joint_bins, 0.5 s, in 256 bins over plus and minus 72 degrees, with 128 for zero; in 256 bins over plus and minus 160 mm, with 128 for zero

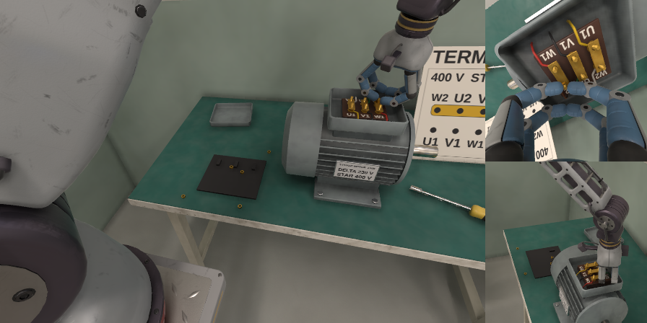R joints 37 42 88 11 46 -108, 802 -363 226, 15 6 -99, 43 89 12, 5, tips 18 -11 131, 18 10 130, -18 6 130, -18 -6 130. Torso joints 455. Base. Camera 226 -214 535, 70 24 -68, 25 -96 -7

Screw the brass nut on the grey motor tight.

122 127 129 104 126 183 0 128 129 127 128 128 129 128 128 128 128 128 128 128 128 128 128
